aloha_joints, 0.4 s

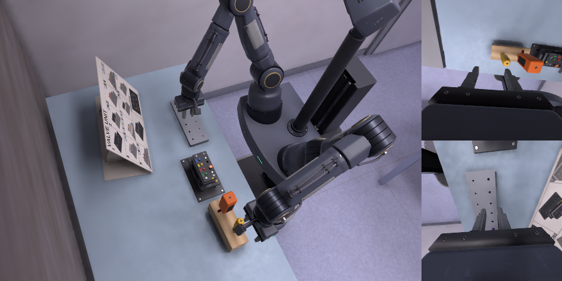R joints 9 24 10 120 -37 42 -61, 380 -227 125, 0 0 -100, 100 -1 0, 25. L joints -28 11 -41 99 -13 69 -7, 407 330 286, 0 0 -100, 3 -100 0, 58. Torso joints 596. Base. Camera 773 490 1349, -30 -40 -86, -90 42 12
[-0.482, 0.185, -0.714, 1.719, -0.234, 1.207, -0.114, 0.53, 0.163, 0.415, 0.167, 2.101, -0.641, 0.734, -1.061, 0.23, 0.596, 0.000, 0.000, 0.000]

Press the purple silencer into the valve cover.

[-0.482, 0.185, -0.714, 1.719, -0.235, 1.207, -0.113, 0.53, 0.371, 0.395, 0.124, 2.069, -0.631, 0.686, -1.319, 0.23, 0.596, 0.000, 0.000, 0.000]
